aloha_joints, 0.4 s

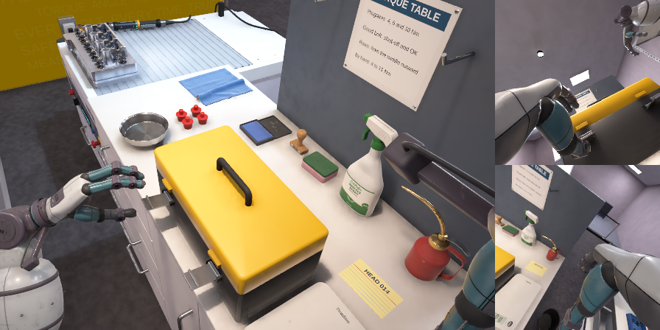R joints 153 16 -64 97 -95 114 -101, 592 98 421, 0 0 -100, 100 0 0, 119, tips 21 -13 152, 30 130 154, 6 130 155. L joints 31 26 78 116 110 -72 -42, 410 664 134, 92 -23 -31, -30 8 -95, 78, tips 21 -9 153, 30 -107 154, 6 -107 154. Torso joints 330. Camera 310 100 736, 43 60 -68, 84 -54 6
[0.547, 0.452, 1.367, 2.023, 1.923, -1.259, -0.733, 0.65, 0.021, -0.009, 0.153, 0.030, -0.107, 0.154, 0.006, -0.107, 0.154, 2.671, 0.279, -1.125, 1.699, -1.657, 1.990, -1.769, 1.00, 0.021, -0.013, 0.152, 0.030, 0.130, 0.154, 0.006, 0.130, 0.155, 0.330]

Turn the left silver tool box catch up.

[0.577, 0.470, 1.302, 2.010, 1.882, -1.218, -0.737, 0.65, 0.021, -0.009, 0.153, 0.030, -0.107, 0.154, 0.006, -0.107, 0.154, 2.671, 0.279, -1.124, 1.701, -1.656, 1.991, -1.768, 1.00, 0.021, -0.013, 0.152, 0.030, 0.130, 0.154, 0.006, 0.130, 0.155, 0.330]
